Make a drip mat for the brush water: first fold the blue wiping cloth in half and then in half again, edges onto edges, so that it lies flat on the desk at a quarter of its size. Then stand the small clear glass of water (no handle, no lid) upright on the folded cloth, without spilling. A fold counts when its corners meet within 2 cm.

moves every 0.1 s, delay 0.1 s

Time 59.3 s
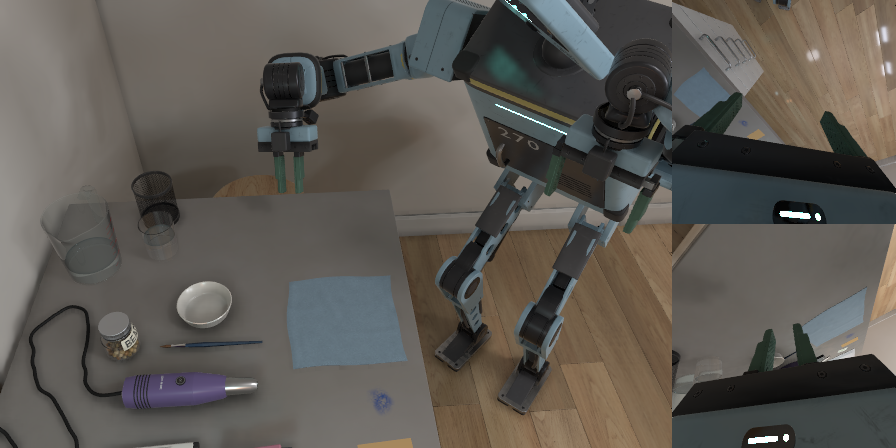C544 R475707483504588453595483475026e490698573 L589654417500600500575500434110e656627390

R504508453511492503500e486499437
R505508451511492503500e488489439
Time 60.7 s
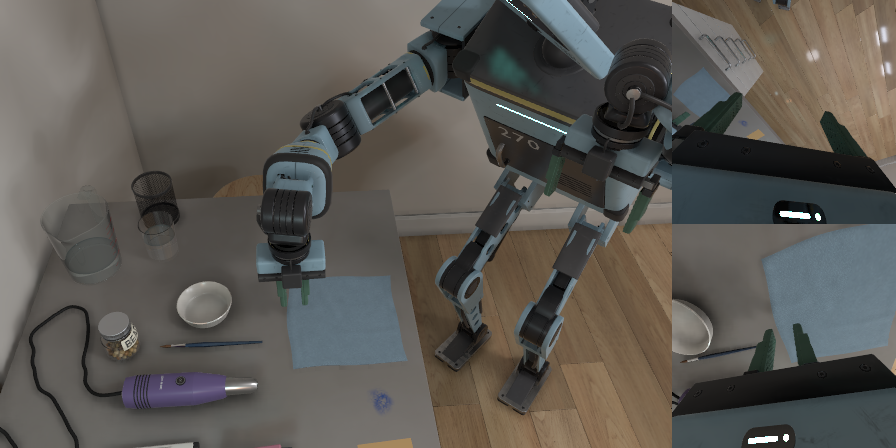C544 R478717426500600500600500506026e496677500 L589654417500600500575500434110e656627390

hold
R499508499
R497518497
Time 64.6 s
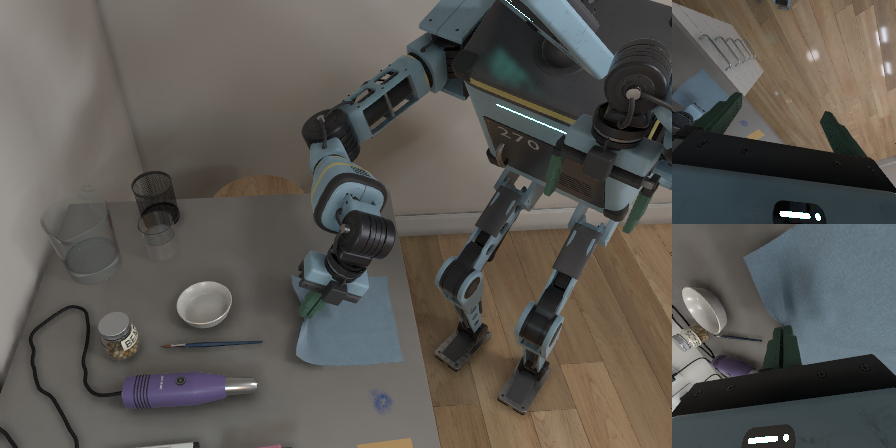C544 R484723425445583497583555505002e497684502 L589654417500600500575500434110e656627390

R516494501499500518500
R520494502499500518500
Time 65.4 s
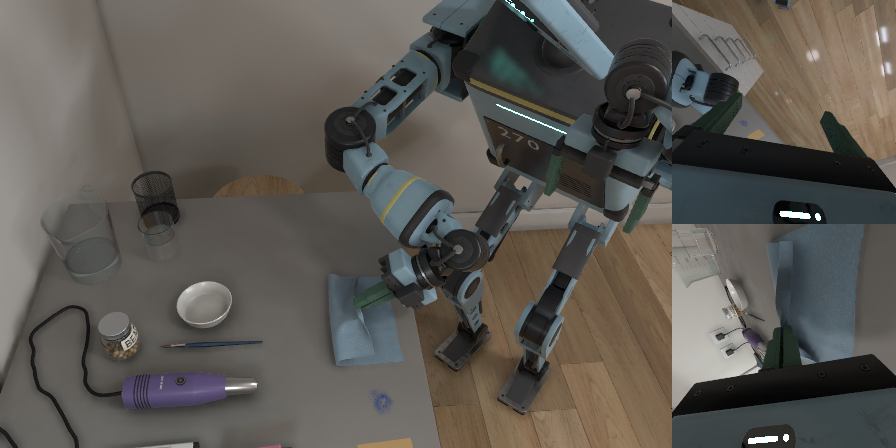C544 R510719426418557495557582503002e507672487 L589654417500600500575500434110e656627390

R509501501e505494495 L500500500
hold
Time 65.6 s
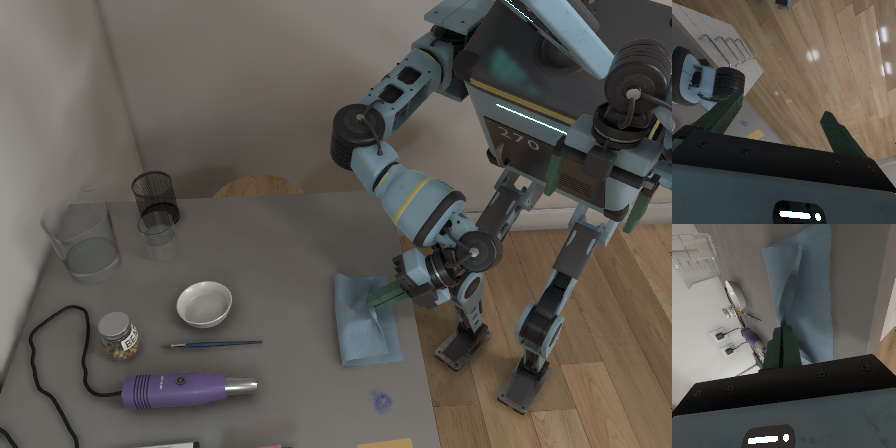C544 R512720427418557496557582503002e508671485 L589654417500600500575500434110e656627390

hold
hold
R511504501e506498495
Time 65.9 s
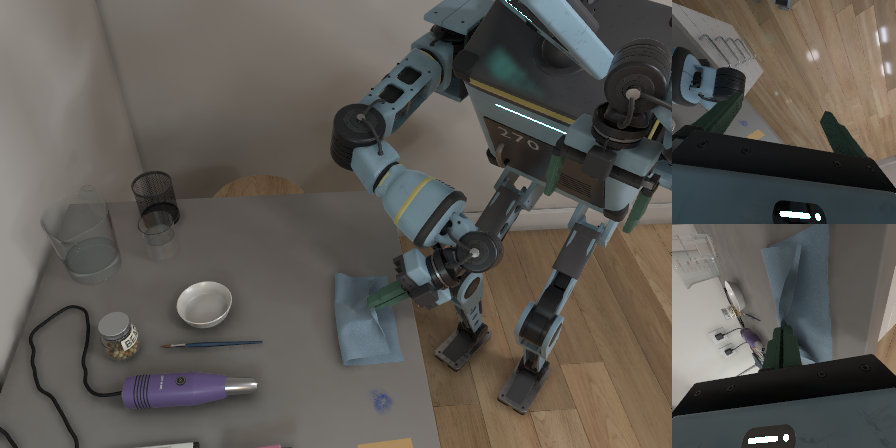C544 R512720427418557496557582503002e508671485 L589654417500600500575500434110e656627390

R521508502e512495490
R521510502e514495489
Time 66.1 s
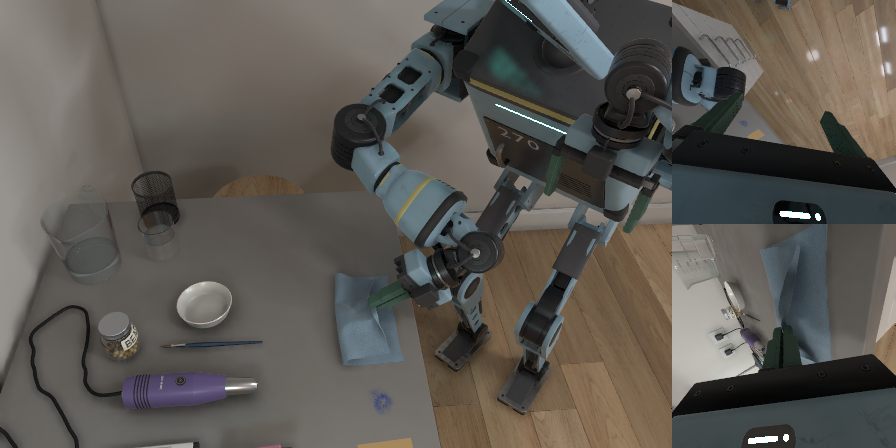C544 R515721427418557496557582503002e511670483 L589654417500600500575500434110e656628390

R515512501e511496492
R507508501e507497495
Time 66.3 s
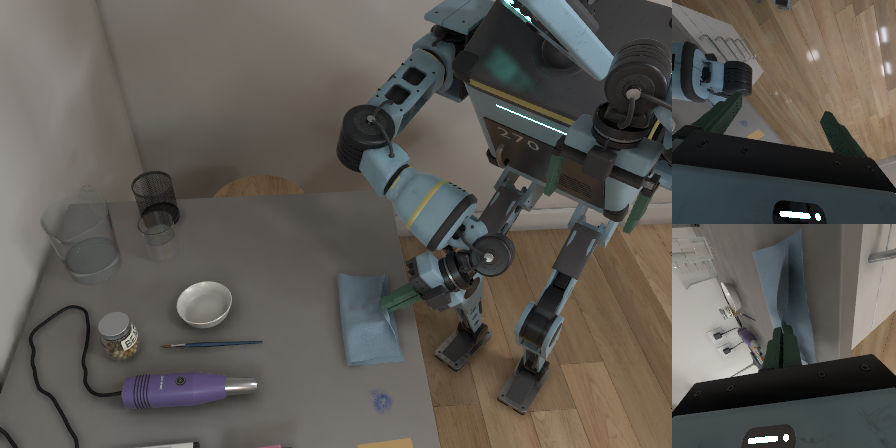C544 R520723427418557496557582503002e514669481 L589654417500600500575500434110e656627390

R503503500
hold
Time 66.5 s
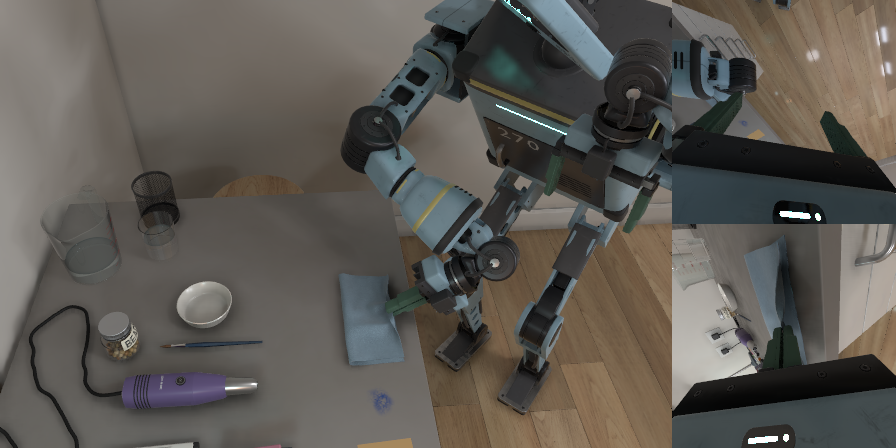C544 R521724427418557496557582503002e514669481 L589654417500600500575500434110e656627390

R500500500
hold
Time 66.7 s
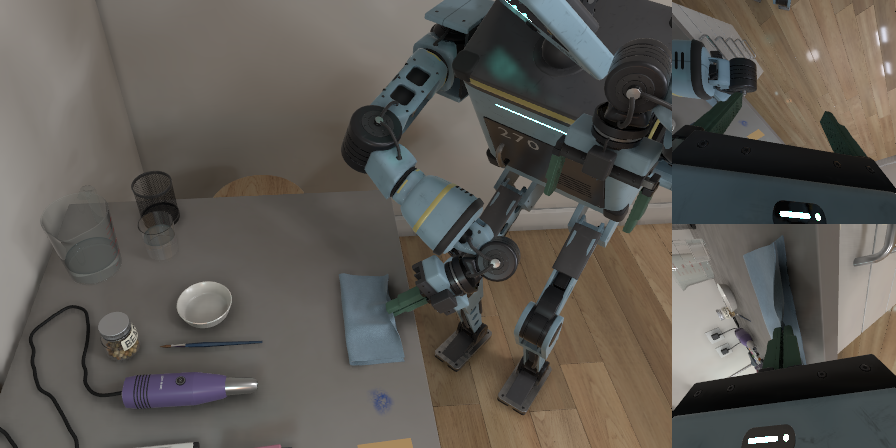C544 R521725427418557496557582503002e514669481 L589654417500600500575500434110e656627390

hold
R500500500500500500512
hold
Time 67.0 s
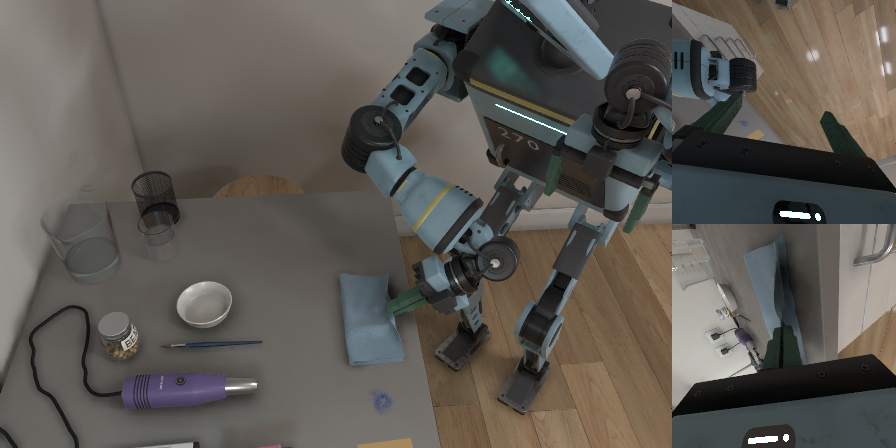C544 R521725427418557496557582503008e514669481 L589654417500600500575500434110e656627390

hold
hold
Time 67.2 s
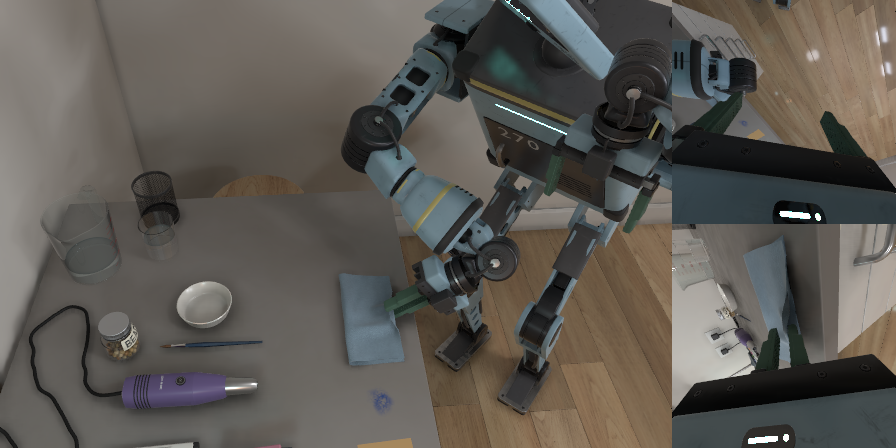C544 R521725427418557496557582503014e514669481 L589654417500600500575500434110e656627390

R501499500
R509497501e504494497
R517493501500500498500e509485493
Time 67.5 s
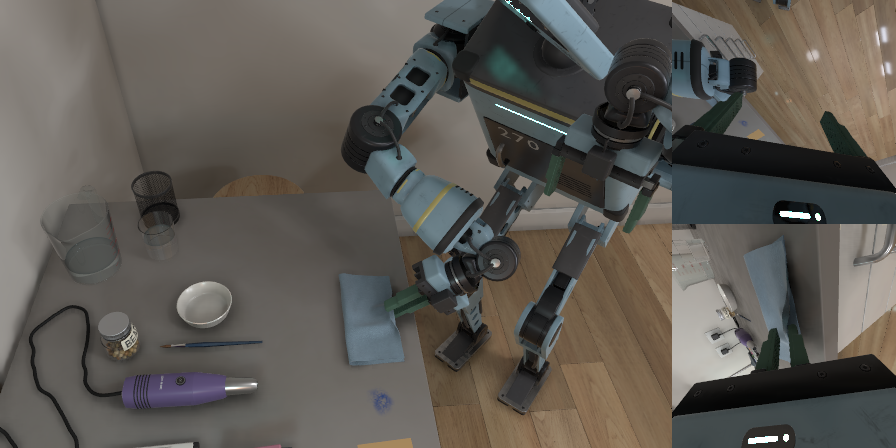C544 R522724427418557496557582503014e515668480 L589654417500600500575500434110e656627390

R517486501501500490500e501475498
R512480501502500481500e489465507
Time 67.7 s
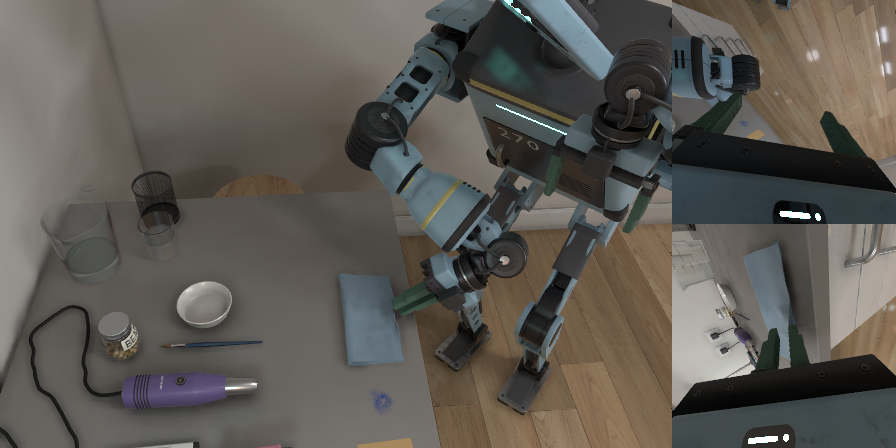C544 R526721428422562496562578503014e516662479 L589654417500600500575501434110e656627390

R502478499502500473500e478460517
R496479497501502470503e472471523
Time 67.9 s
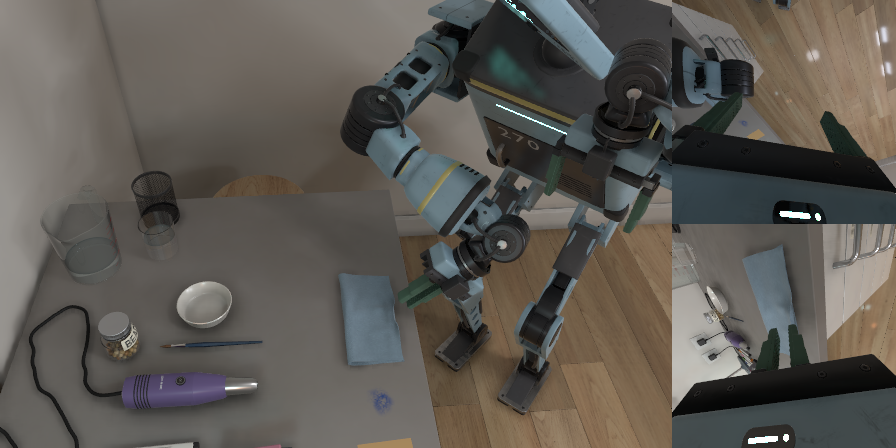C544 R527716427435576497576565504014e512654483 L589654417500600500575500434110e656627390

R494486495498511475500e479490517
R493495492496520482500e489503509
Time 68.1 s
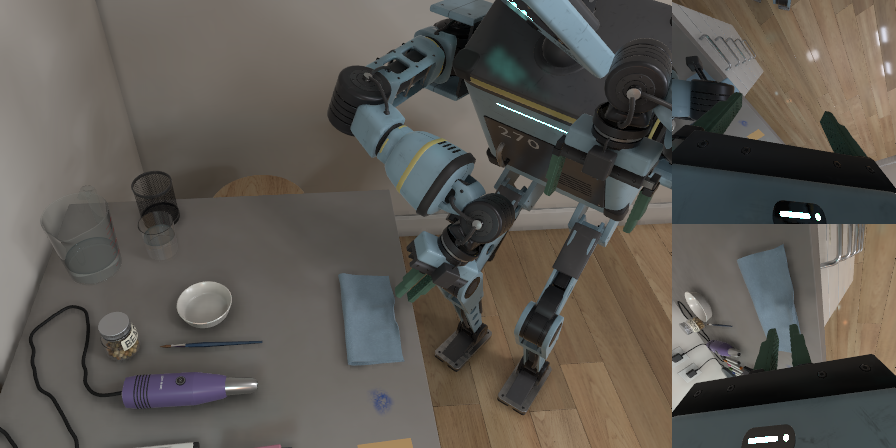C544 R526713427452588499588548498017e507651487 L589654417500600500575500434110e656628390

R493500488494527488500e499507500
R491503486494530492504
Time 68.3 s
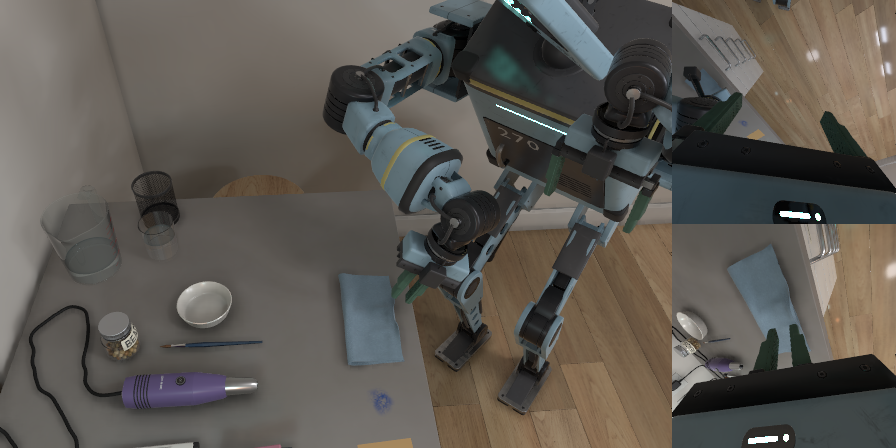C544 R524713424461592504589539478017e506652487 L589654417500600500575501434110e656627390

R491505486494531493500
R491504485493532493503
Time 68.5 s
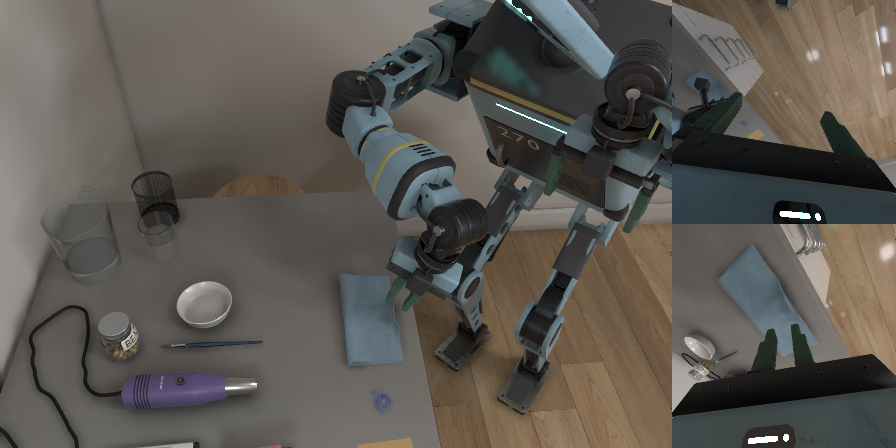C544 R522714421468594508583533456021e507655486 L589654417500600500575500434110e656627390

R491504484493532493500
R491504484494531493500
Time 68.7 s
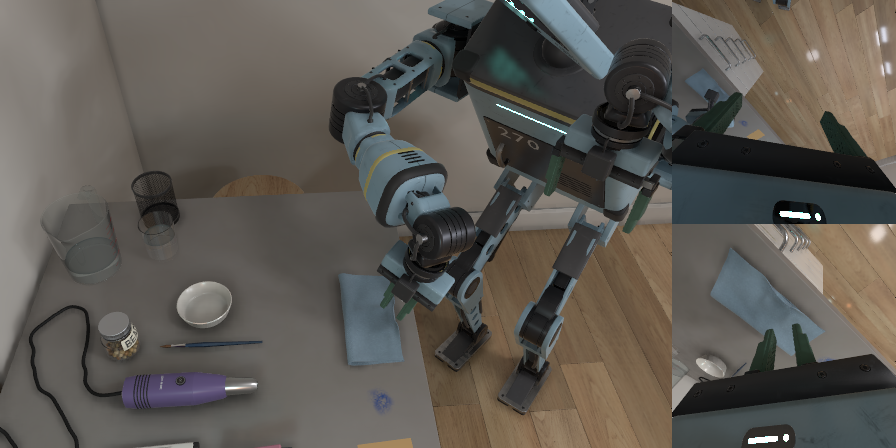C544 R520715418475596510571525435024e509658484 L589654417500600500575500434110e656627390

R492503484494530493500
R492504483493531493505e506505495
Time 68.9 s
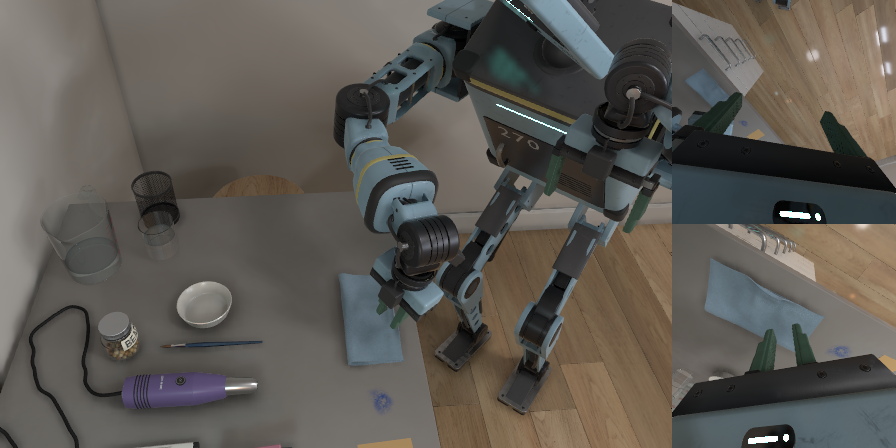C544 R518715414483598511555518419024e510660483 L589654417500600500575500434110e656627390

R491504483493531493500e506504495
R491503483493530493500e505505497
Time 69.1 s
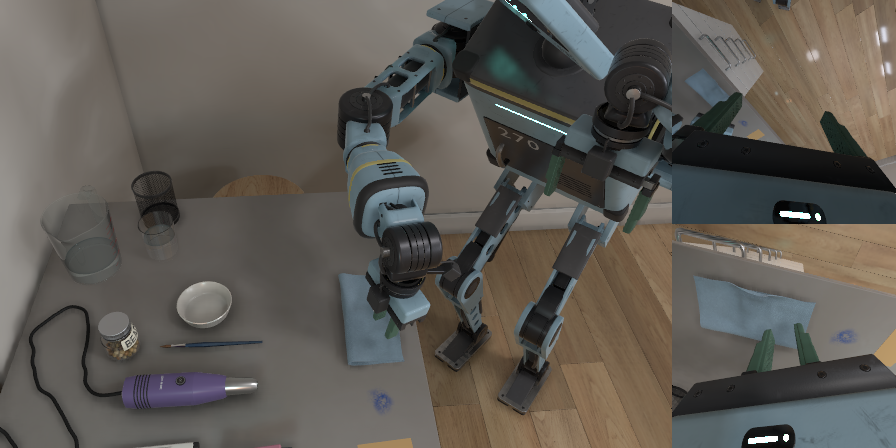C544 R516716410491599509535511407029e512661482 L589654417500600500575500434110e656627390

R493502486495525494500
R495502490496518496500
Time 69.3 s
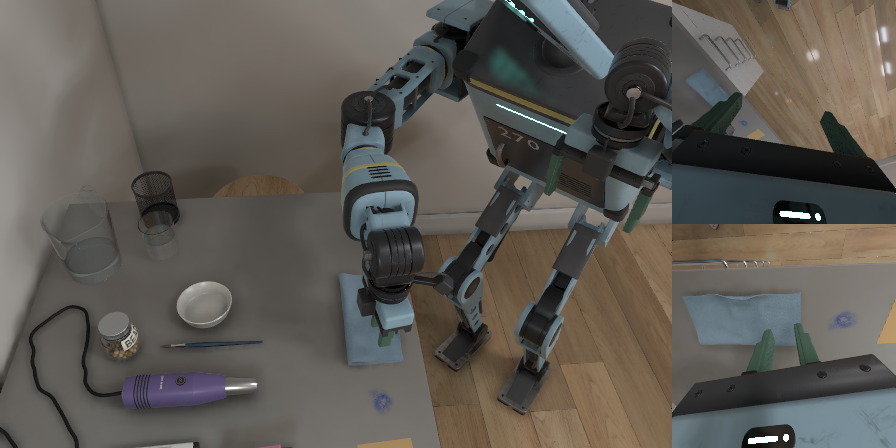C544 R515717407497600506516506401029e513662481 L589654417500600500575500434110e656627390

R498501495498509498500
R499500498
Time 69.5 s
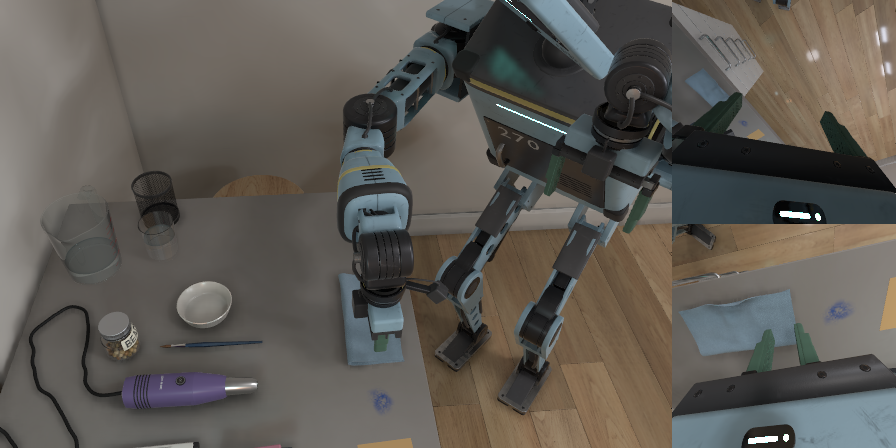C544 R514717406500600504508504400029e514662481 L589654417500600500575500434110e656627390

hold
hold
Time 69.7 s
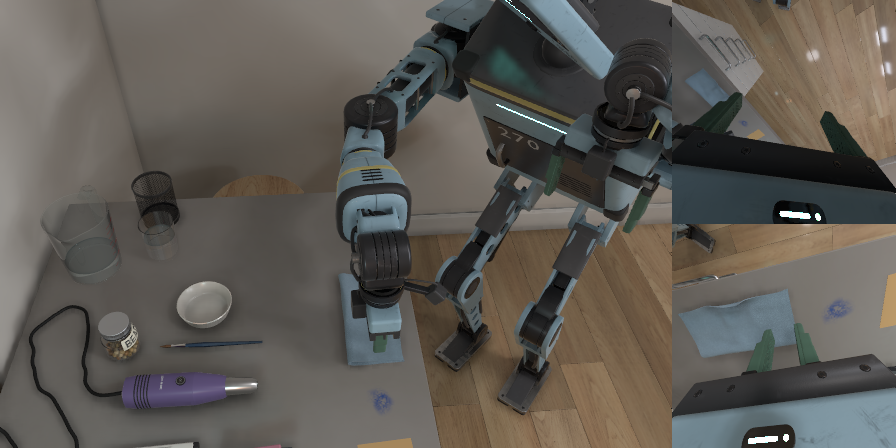C544 R514717406500600504508504400029e514662481 L589654417500600500575500434110e656627390

R499511500499501500500
R498522500499502500500
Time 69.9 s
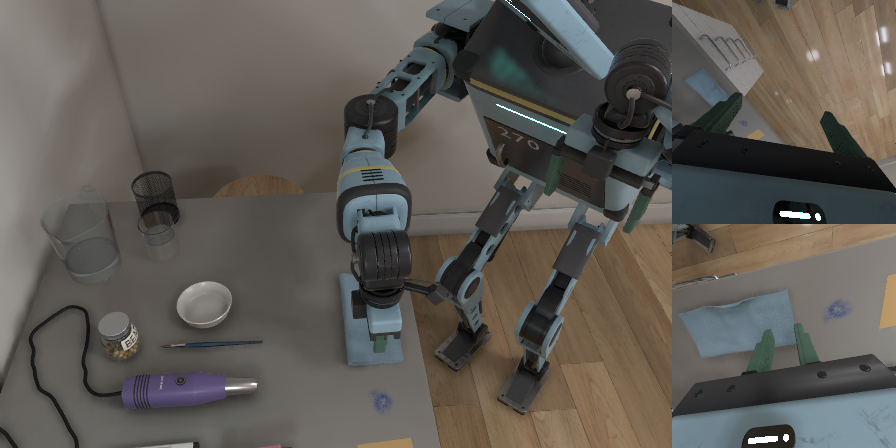C544 R514719406500600503507503400029e514663481 L589654417500600500575500434110e656627390

R498526500500502500500
R498524499500502500500
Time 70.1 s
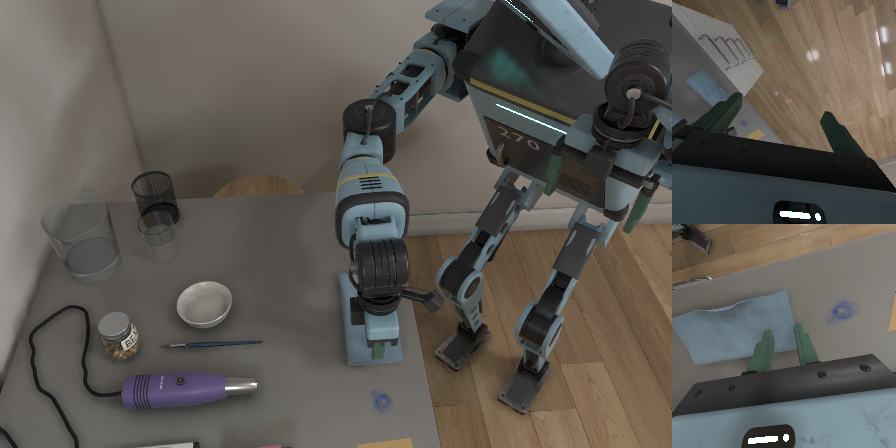C544 R513725406500600503505503400029e514666481 L589654417500600500575500434110e656627390

R499519499
R500512500
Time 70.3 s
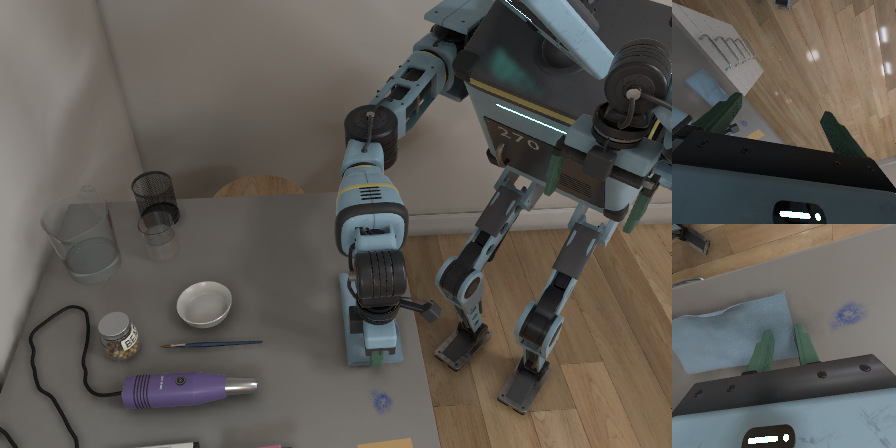C544 R513729406500600504504504400029e515669480 L589654417500600500575500434110e656627390

R500505500
hold
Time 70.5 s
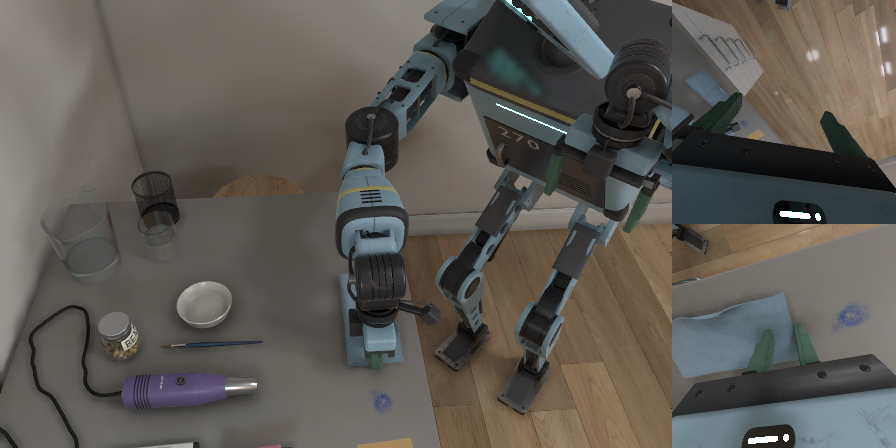C544 R513729405500600503504503400029e515669481 L589654418500600500575500434110e656627390

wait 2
R500505500501500500492
R500505501
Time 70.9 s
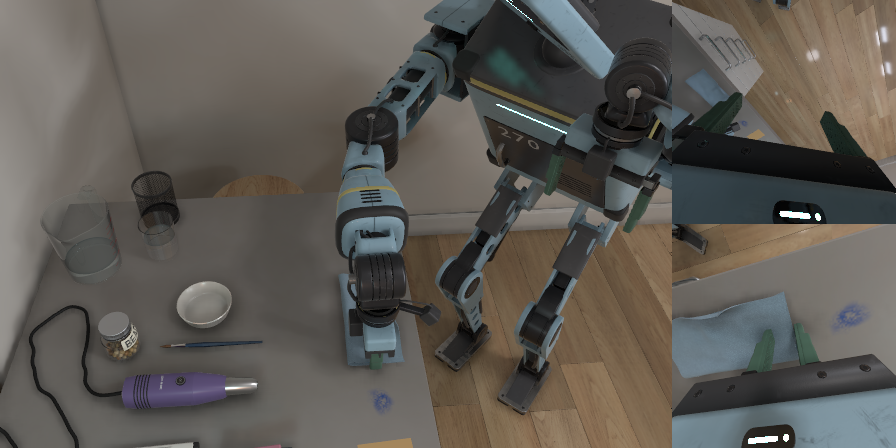C544 R513729405499600503504503400029e515669480 L589654418500600500575500434110e656627390

R500505503501500500490
R500504504
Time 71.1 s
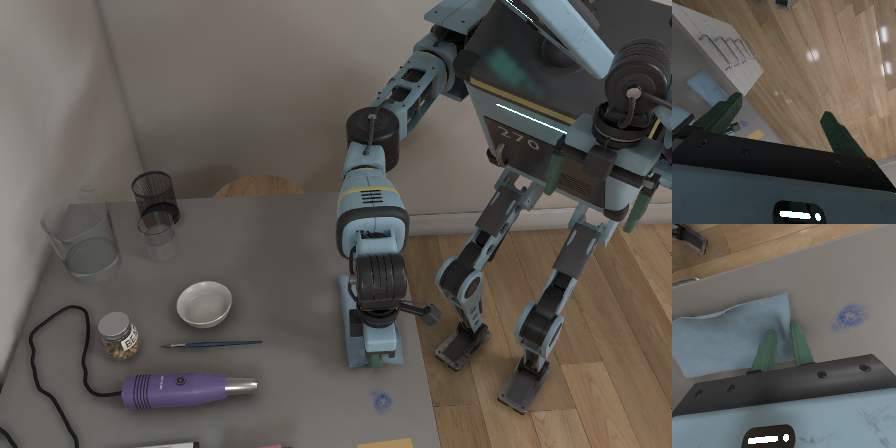C544 R513729405499600503504503400016e515669481 L589654417500600500575500434110e656627390

R499504504501500499494
R499504504
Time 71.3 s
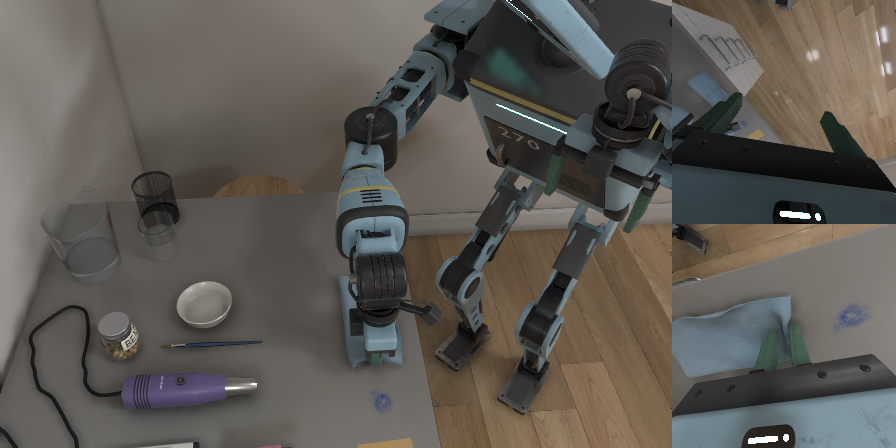C544 R513729406499600503504503400011e514669481 L589654417500600500575500434110e656627390

R500504504500500500497
R500504504
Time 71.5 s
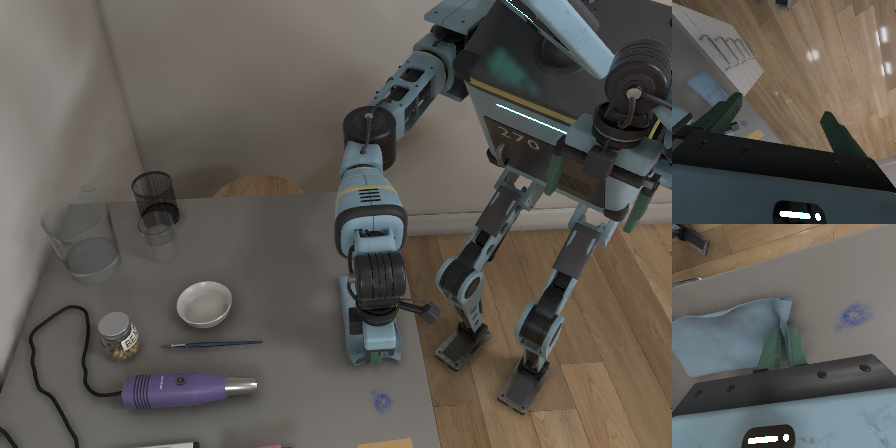C544 R513729407500600503504503400007e513669482 L589654417500600500575501434110e656627390

hold
R499505502
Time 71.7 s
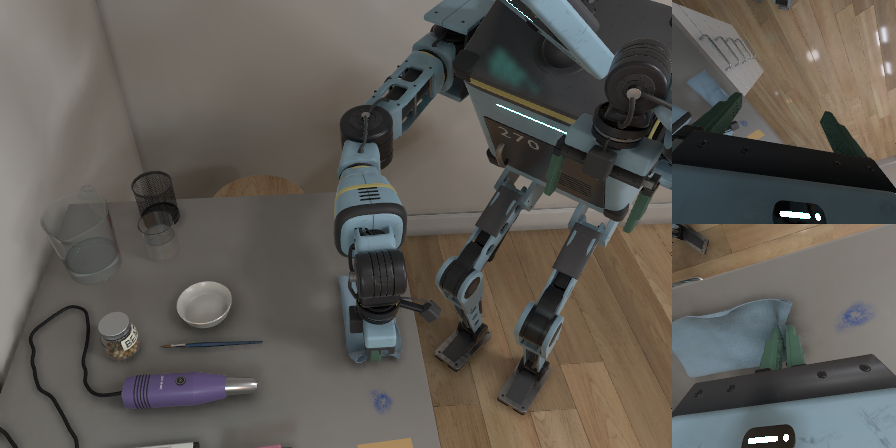C544 R513729407499600503504503400007e512669482 L589654417500600500575500434110e656627390

R499504502
R499501503
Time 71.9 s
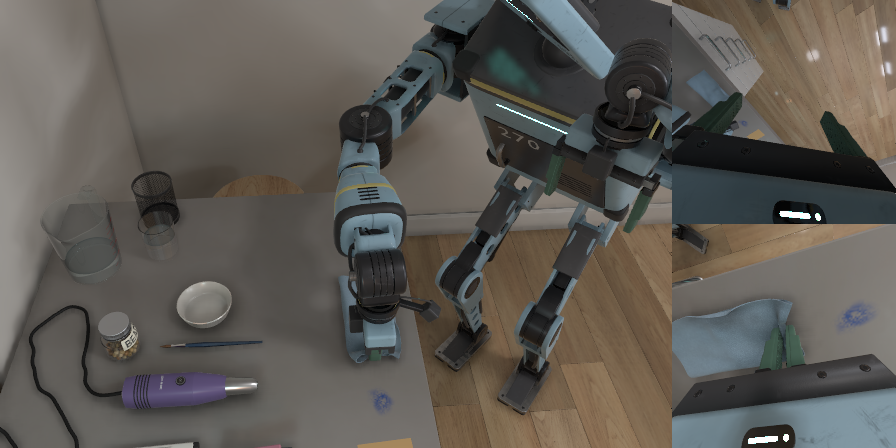C544 R513729407499600503504503400007e512669482 L589654417500600500575501434110e656627390

R499498503
R500498501
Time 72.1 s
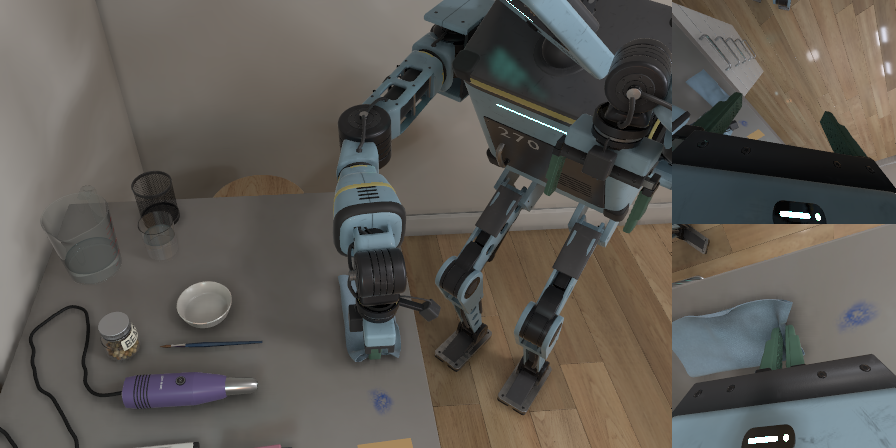C544 R513729408499600503504503400006e511669483 L589654417500600500575500434110e656627390

R500498500499500500495
R500497500494500499500e485496511
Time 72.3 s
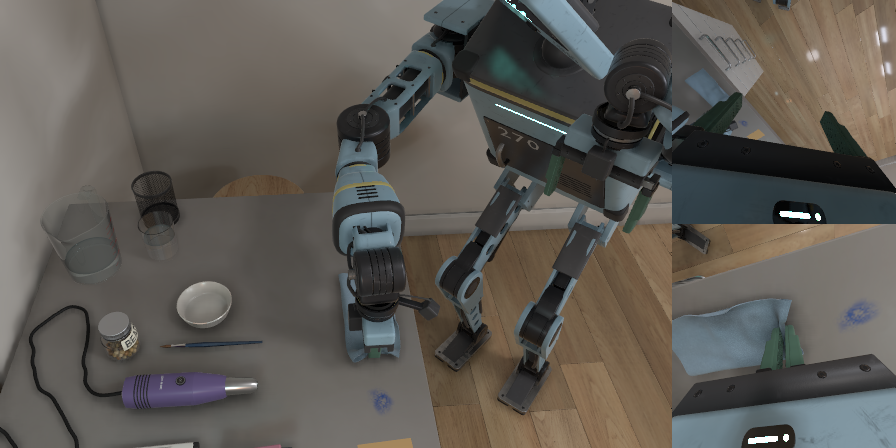C544 R513729408499600503504503400003e511669483 L589654417500600500575500434110e656627390

R500496500488500499500
R499496502485500499500
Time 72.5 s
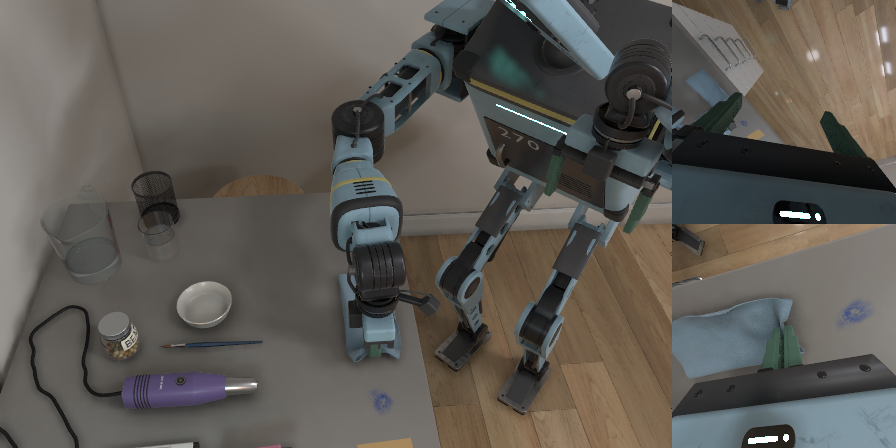C544 R513728408500600494505494400003e505668488 L589654417500600500575500434110e656627390

R500495503483500499500
R500494503483500499500
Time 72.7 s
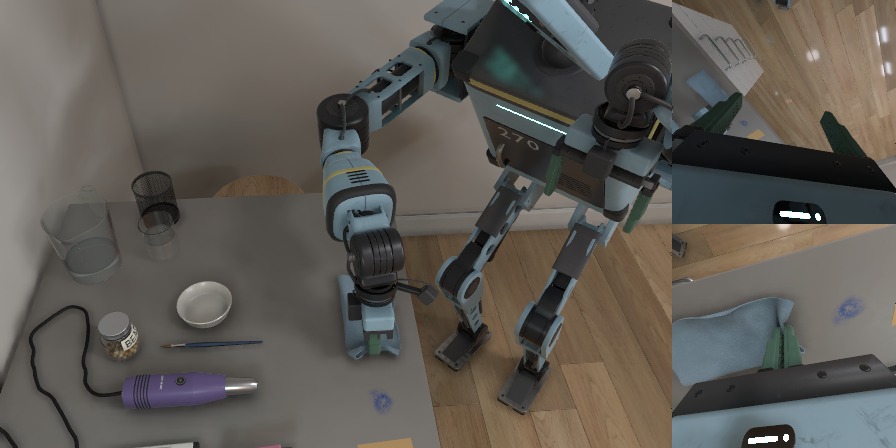C544 R513727408500598481505481402003e499669494 L589654417500600500575501434110e656627390

R500494504484500498500
R500496503490500498500
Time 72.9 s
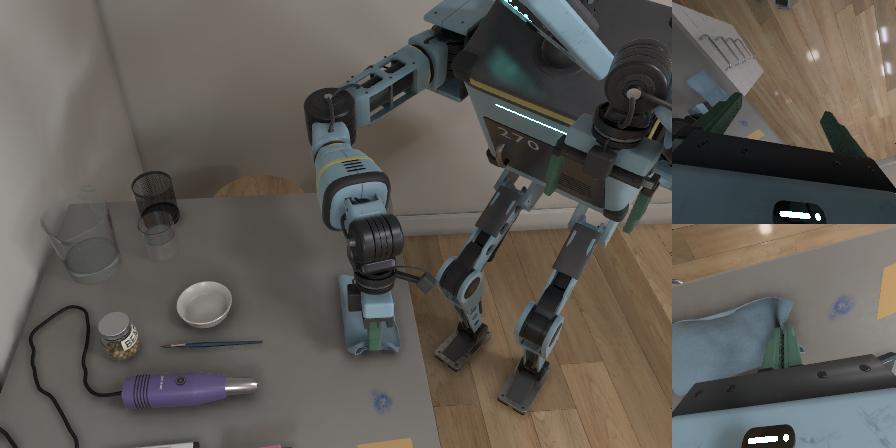C544 R513725409501595470505470405003e494670501 L589654417500600500575501434110e656627390

hold
hold
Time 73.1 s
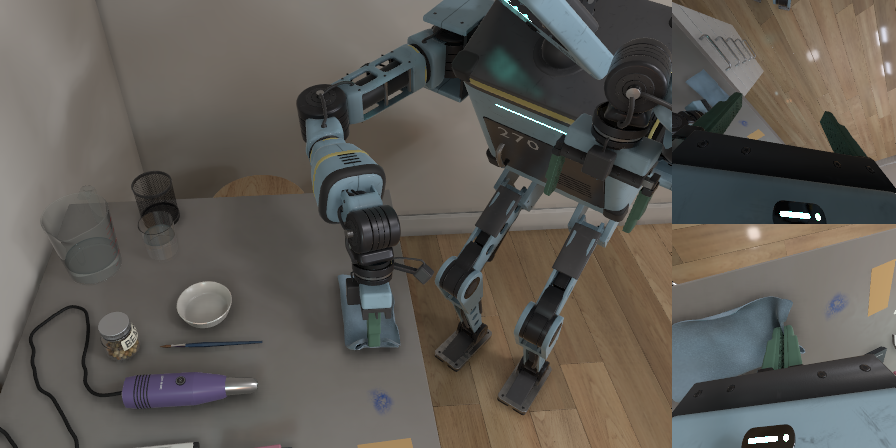C544 R513725410502594467504467406003e492670502 L589654417500600500575500434110e656627390

hold
R500498503492500500500
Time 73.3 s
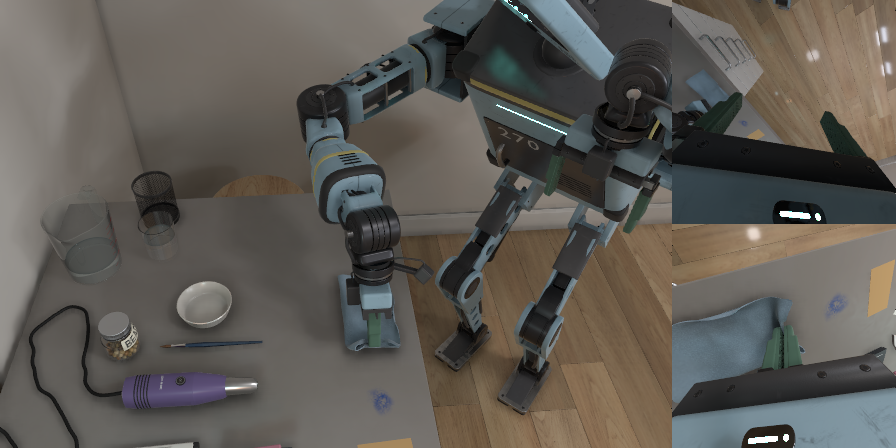C544 R513725409502594467504467406003e493670502 L589654417500600500575501434110e656627390

R499495506485500500500
R499494508482499499500
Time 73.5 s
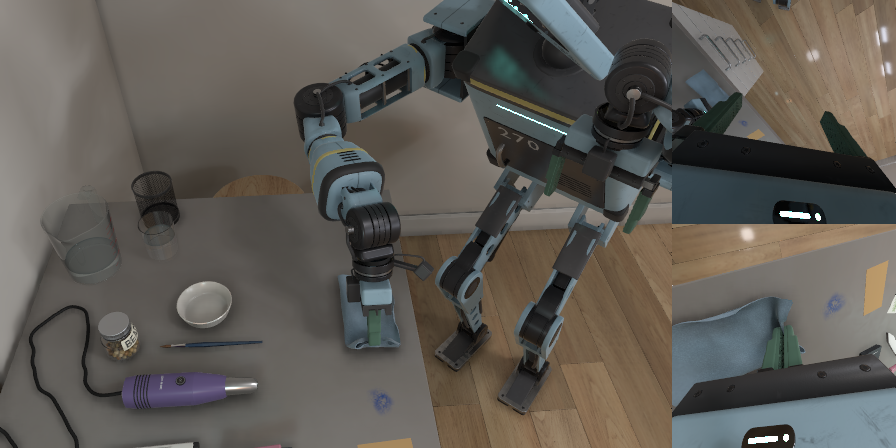C544 R513724411501590457505457410003e489672508 L589654417500600500575501434110e656627390

R500494509483499498500e484507533
R500494511483499498500
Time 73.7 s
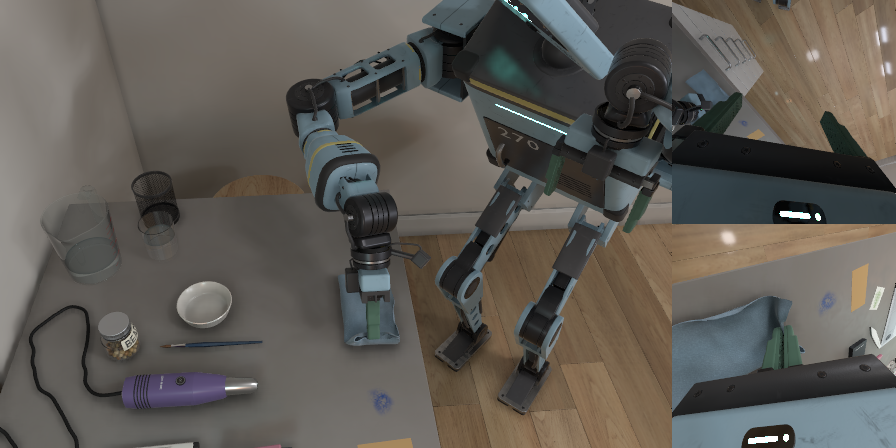C544 R513723413503584445505445417003e485674515 L589654417500600500575501434110e656627390

R499493513483498498500
R499494517482498498500
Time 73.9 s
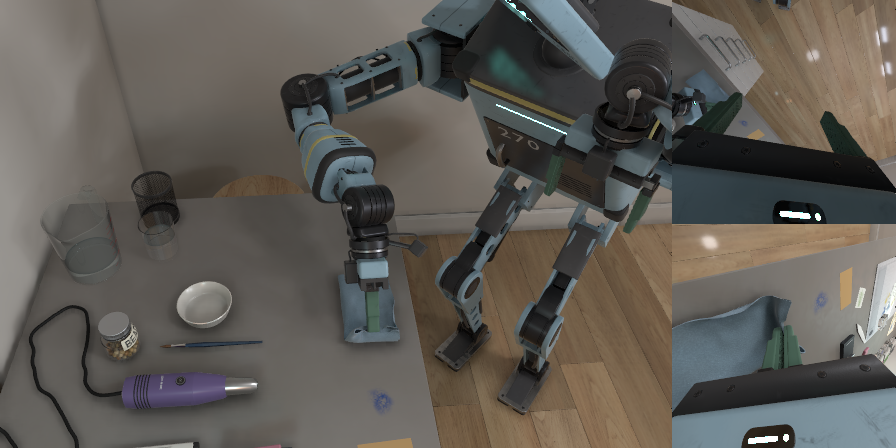C544 R513721416505576435505435424003e483676523 L589654417500600500575501434110e656627390

R499494521483498498500
R499495529485497498500
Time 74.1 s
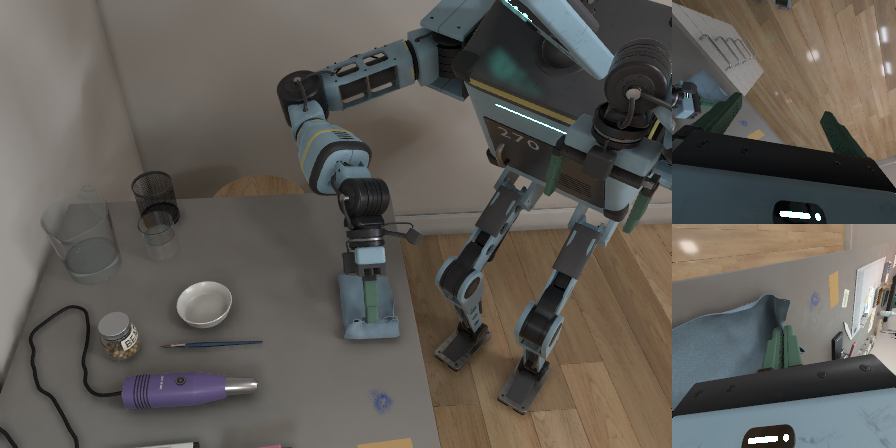C544 R512720420506567426506425434003e481680533 L589654417500600500575501434110e656627390

R498496535488496499500
R498499536493496499500e496499544
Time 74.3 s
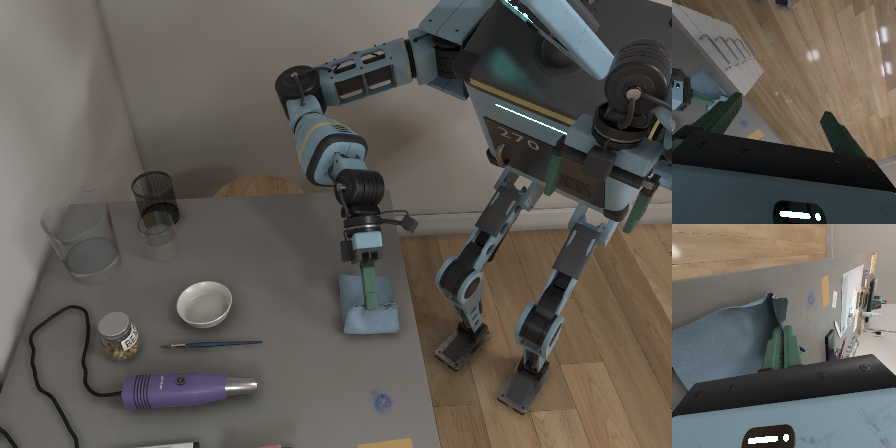C544 R512719428509559420507420441003e480682544 L589654417500600500575501434110e656627390

R499501532497497499500e497493535
R499502519500498500500e499496519
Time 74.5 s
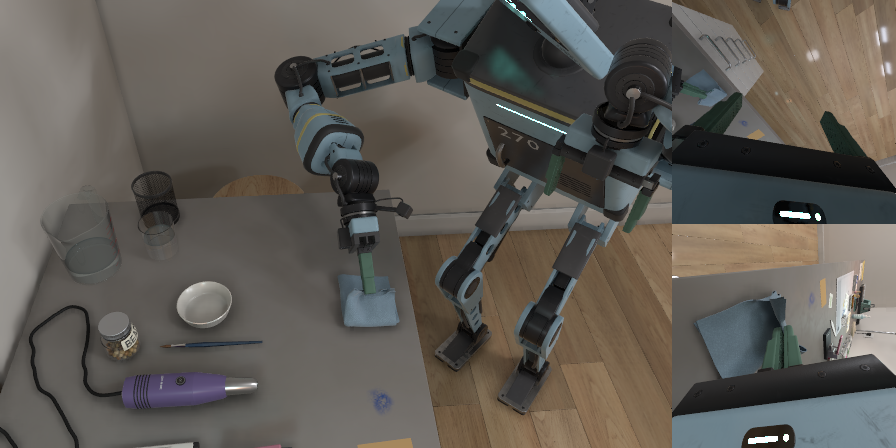C544 R512719435511557419508418443003e479680552 L589654417500600500575501434110e656627390

Re499497506
hold
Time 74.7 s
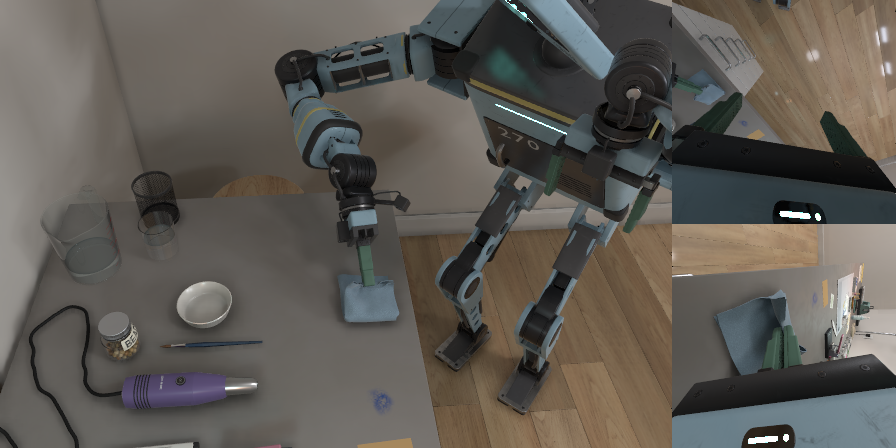C544 R512719437512558419509418443003e479680553 L589654417500600500575500434110e656627390

hold
hold
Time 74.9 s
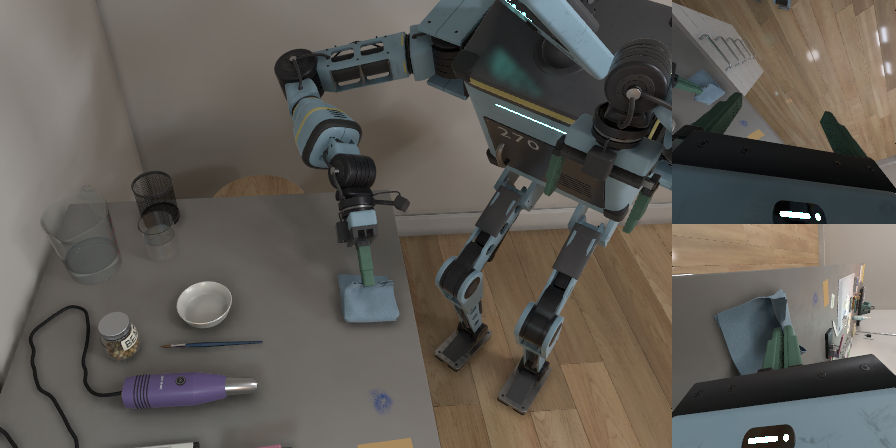C544 R512720437512558419509418443003e479679553 L589654417500600500575500434110e656627390

R500500500
R500500501
R500501507499499500500
R499503513
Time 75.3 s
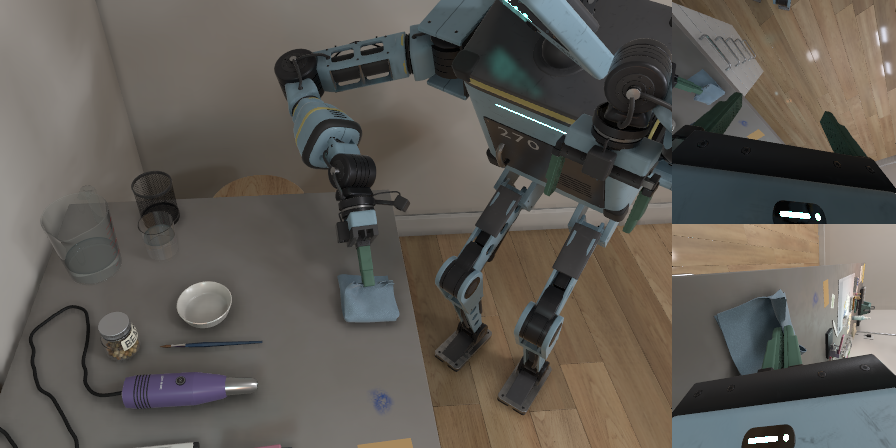C544 R512720437512558419509418443003e479679554 L589654417500600500575500434110e656627390

R498506516500498500500
R498509516
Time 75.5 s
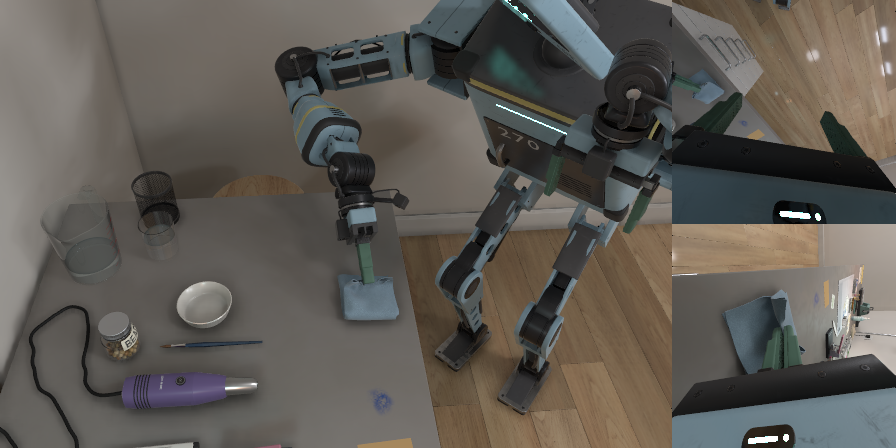C544 R511720441513557419509418443003e479679558 L589654417500600500575500434110e656627390

R499510512500498500500
R500509507
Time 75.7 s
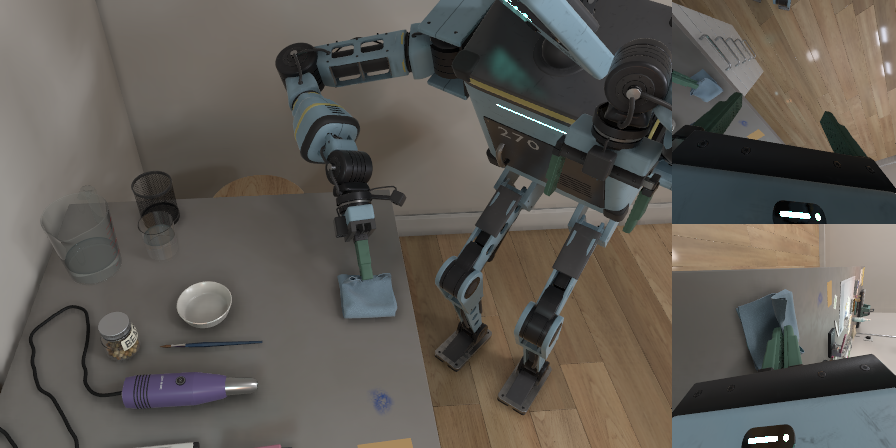C544 R511723444514558420510418443003e479679561 L589654417500600500575500434110e656627390

R500506503
hold
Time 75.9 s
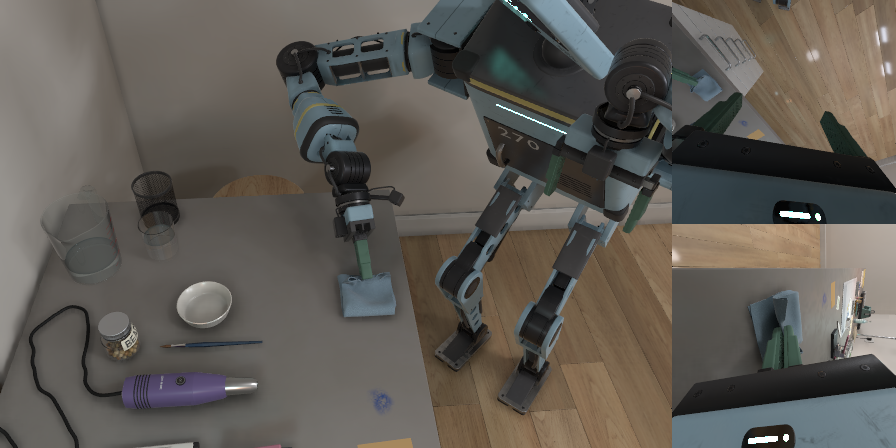C544 R511724445515558420511418443003e480680561 L589654417500600500575500434110e656627390

R499500500
hold
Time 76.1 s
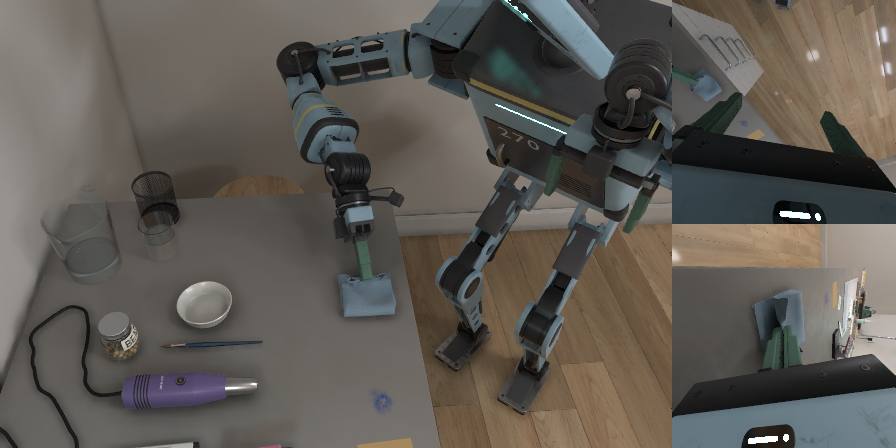C544 R511725445515558420511418443003e480680562 L589654417500600500575500434110e656627390

hold
R500500500500500500511
